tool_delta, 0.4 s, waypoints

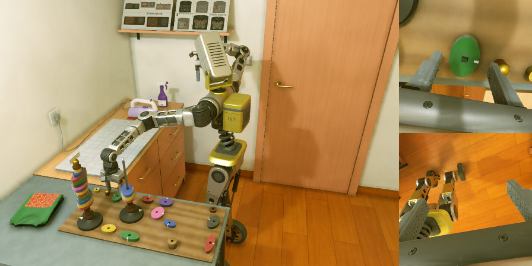R 6 638 1974, 0 100 0, 41 0 91, 110. L -441 988 1249, 0 100 0, -92 0 39, 65. Base. Camera 1894, -1 47 88, 100 2 0

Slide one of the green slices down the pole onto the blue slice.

R500500500 L491500539500500499500
